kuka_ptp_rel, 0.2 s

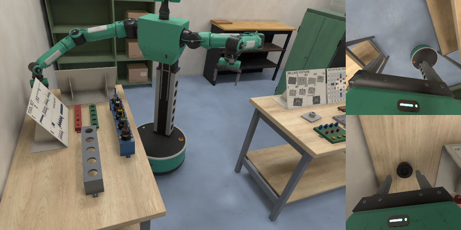R joints 68 60 -99 43 -75 63 -68, 577 -714 49, 0 1 -100, -74 67 1, 68. L joints 8 99 3 108 103 -98 19, 437 547 425, 0 0 -100, 0 -100 0, 110. Torso joints 749. Base. Camera 1658 649 960, -79 -25 -56, -36 93 9

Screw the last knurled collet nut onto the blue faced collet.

R: PTP_REL {A1 -0.47, A2 -0.04, A3 0.05, A4 0.03, A5 0.12, A6 -0.43, A7 -0.01}
